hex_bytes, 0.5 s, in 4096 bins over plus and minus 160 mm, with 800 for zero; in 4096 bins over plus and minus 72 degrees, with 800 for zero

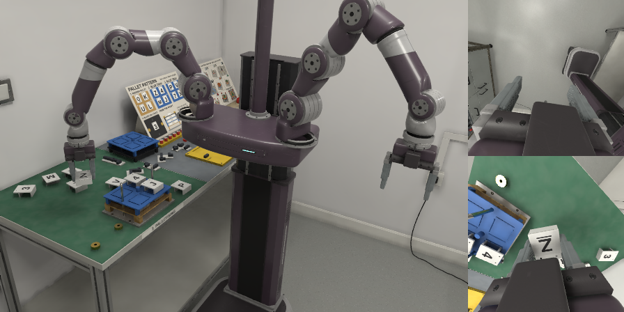R -494 672 1211, 0 100 0, -95 0 -32, 52. L 457 494 882, 0 100 0, -88 0 48, 94. Base. Camera 817, 2 43 90, 100 -4 0

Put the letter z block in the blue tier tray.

8356DE7D97F97FB5DB8D0800800800800800800000800800800
